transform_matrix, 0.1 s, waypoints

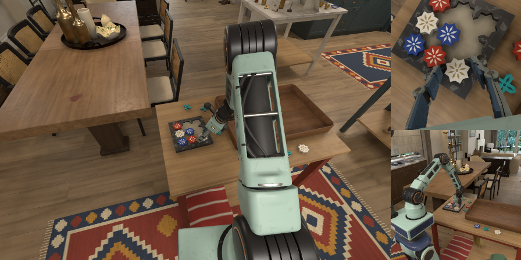R 570 44 46, 24 37 -90, 84 -55 0, 62. Base. Camera -3 129 763, 64 -5 -76, -8 -100 0
matrix: 0.490 0.838 0.241 0.570 0.750 -0.546 0.373 0.044 0.444 -0.002 -0.896 0.046; gripper: 0.062
base: 0.000 0.000 0.000

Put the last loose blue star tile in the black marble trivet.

matrix: 0.486 0.838 0.249 0.570 0.750 -0.546 0.373 0.044 0.448 0.006 -0.894 0.055
